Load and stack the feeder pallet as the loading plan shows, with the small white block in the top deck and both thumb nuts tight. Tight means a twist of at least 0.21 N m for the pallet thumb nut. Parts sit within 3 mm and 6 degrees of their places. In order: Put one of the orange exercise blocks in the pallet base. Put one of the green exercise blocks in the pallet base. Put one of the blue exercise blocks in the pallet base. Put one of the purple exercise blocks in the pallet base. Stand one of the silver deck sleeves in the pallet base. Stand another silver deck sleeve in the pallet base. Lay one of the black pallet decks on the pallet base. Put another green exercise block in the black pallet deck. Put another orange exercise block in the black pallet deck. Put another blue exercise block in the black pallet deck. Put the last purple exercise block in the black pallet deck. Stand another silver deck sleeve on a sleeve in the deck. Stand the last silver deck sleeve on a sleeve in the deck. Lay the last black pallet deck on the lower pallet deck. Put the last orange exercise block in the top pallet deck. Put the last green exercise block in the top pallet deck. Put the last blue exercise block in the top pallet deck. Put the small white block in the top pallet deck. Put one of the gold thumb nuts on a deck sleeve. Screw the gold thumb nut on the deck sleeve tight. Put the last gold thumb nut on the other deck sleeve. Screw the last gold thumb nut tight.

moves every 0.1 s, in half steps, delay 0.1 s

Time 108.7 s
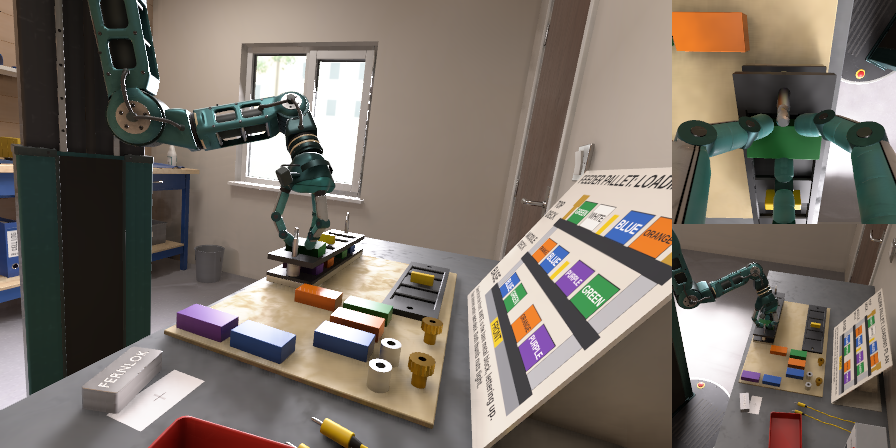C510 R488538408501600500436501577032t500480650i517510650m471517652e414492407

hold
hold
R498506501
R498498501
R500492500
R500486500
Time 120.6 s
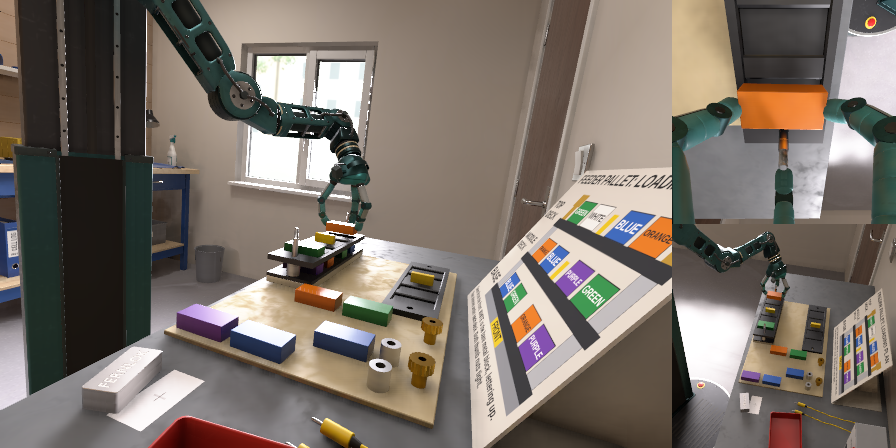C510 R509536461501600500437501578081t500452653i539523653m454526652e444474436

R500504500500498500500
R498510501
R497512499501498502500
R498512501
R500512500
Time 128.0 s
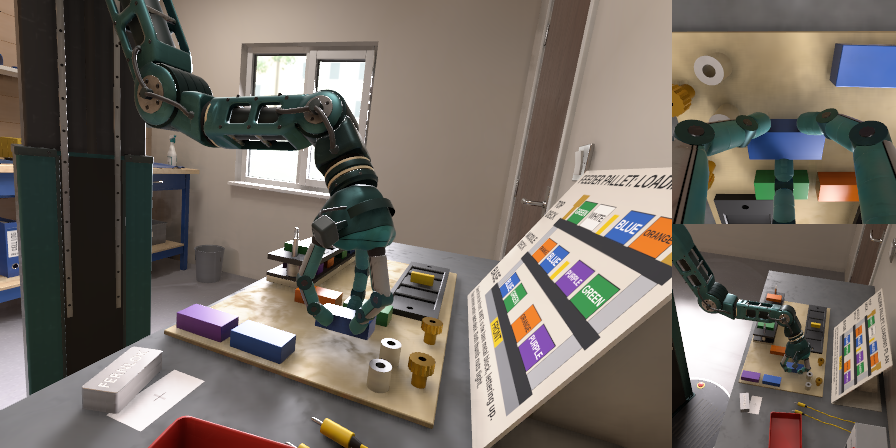C510 R508546352500600500437500578036t500478651i519511651m470517653e436484389

R498466601
R495470606
R498472607
R498474607501500502500
R498474607
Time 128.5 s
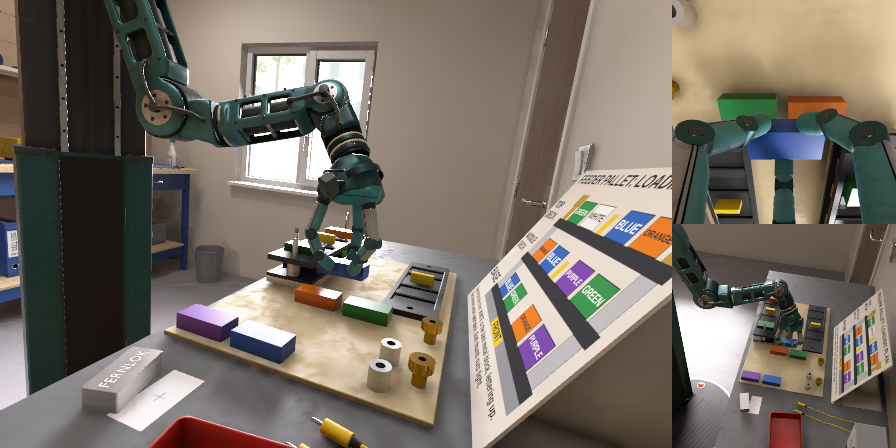C510 R507537380501600500437501578036t500478651i519511651m470517653e430487400

R496476608
R496476610
R496478608
R496478608
R494484608503502501500
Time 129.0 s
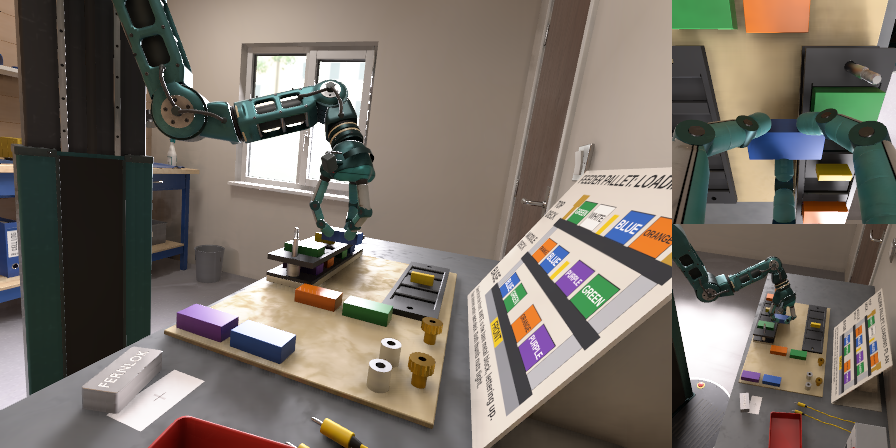C510 R505531409500600499437501578036t500478651i519511651m470517653e431487409

R494490608
R491504605
R487516596
R486528567500498500500
R486532539
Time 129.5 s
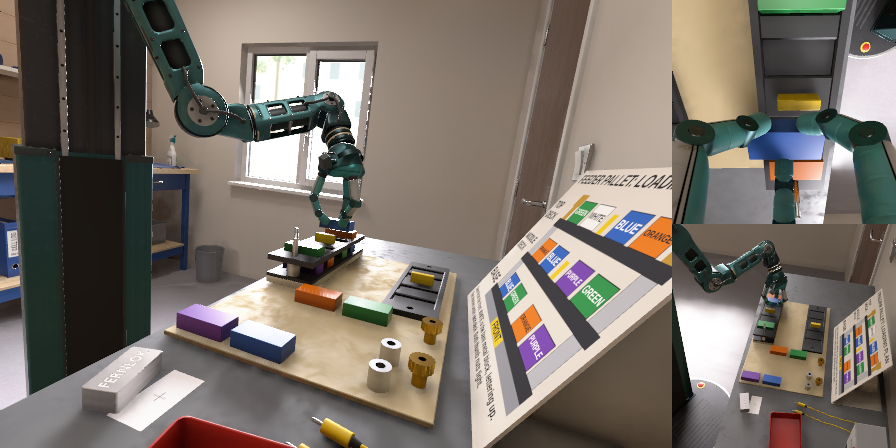C510 R502532437500600500438500578036t500478651i519511651m470517654e433485420

R491522516
hold
hold
hold
R500506500
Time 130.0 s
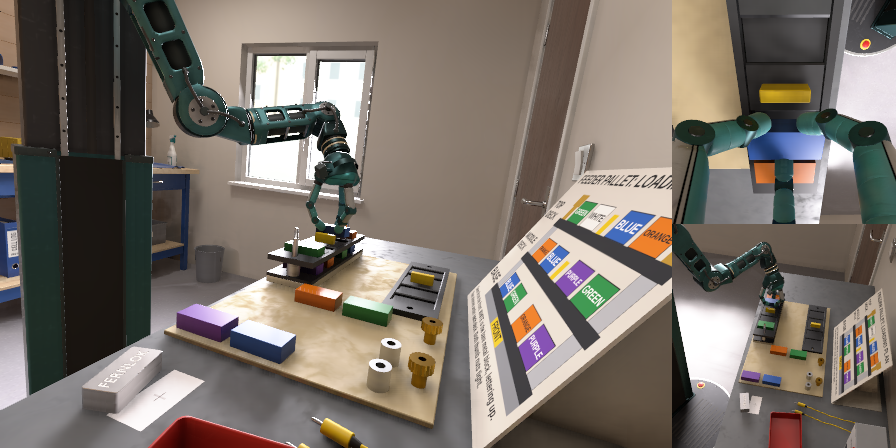C510 R501536440500600500437500578036t500478651i519511651m470517654e433485421

R499512498
R499514498
R499512498
R499510498
R500510500
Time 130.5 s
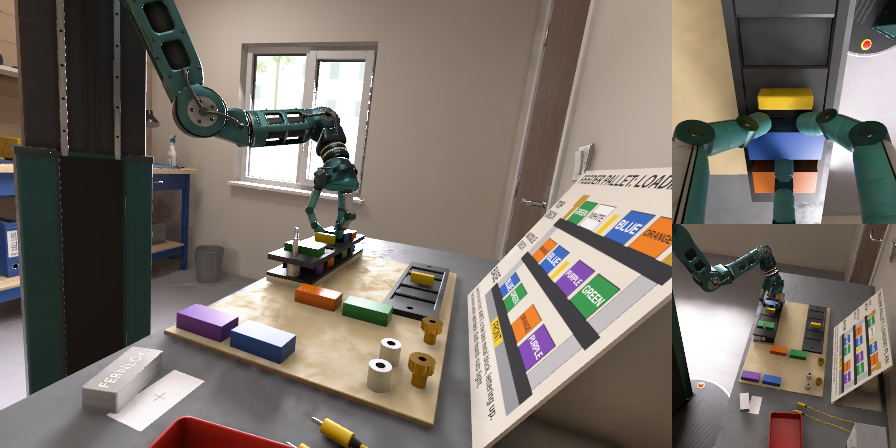C510 R501539440500600500437500578036t500478651i519511651m470517654e432485421

hold
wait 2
Rt500506498i492495496
R500500500t500501499i497498498m514492495
Rt500493501i505503501m506497498
Rt500487502i511507502m500500499
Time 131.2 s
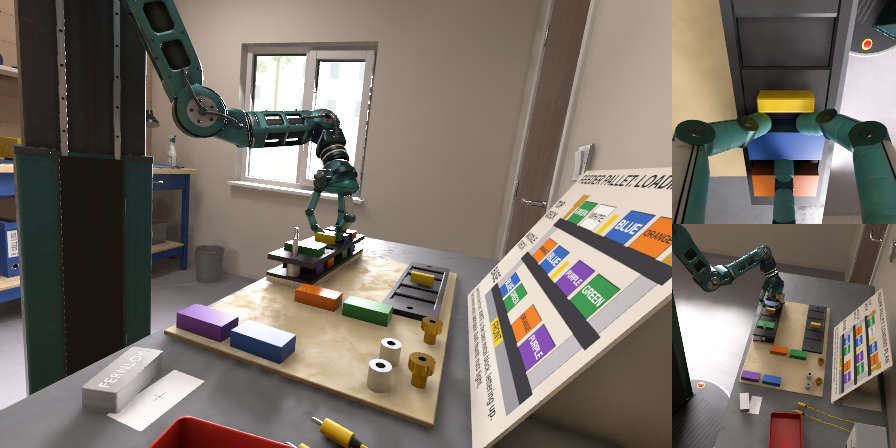C510 R501540440500600500437500578036t500478651i519511650m470517654e432485421

Rt500487502i512507502m499501499
Rt500489501i511506501
Rt500496500i505503500
R499490498t500497500i504502500m496502499
R501472496500502500500t500496500i504502500m493504499
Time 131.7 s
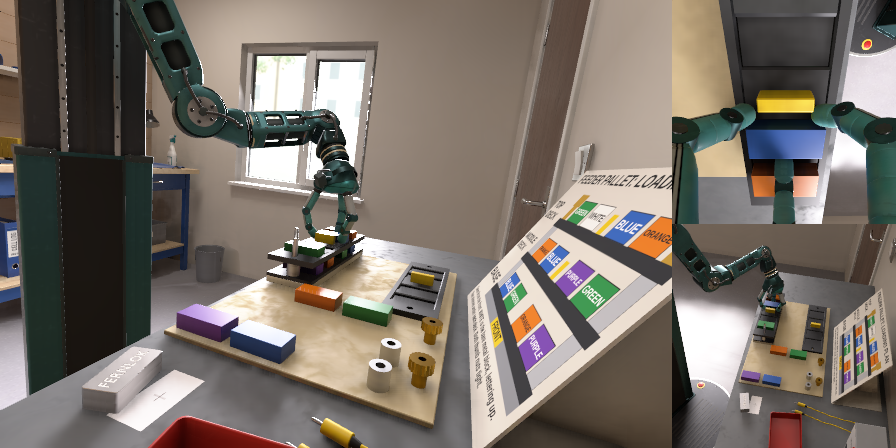C510 R501540440500600500437500578057t500462652i532519652m469518653e432485421

R496462482500504500500m495503500
R486460454500508500500
R474464427500512500500m500500501
R467468408500514500500
R466474399501516502500
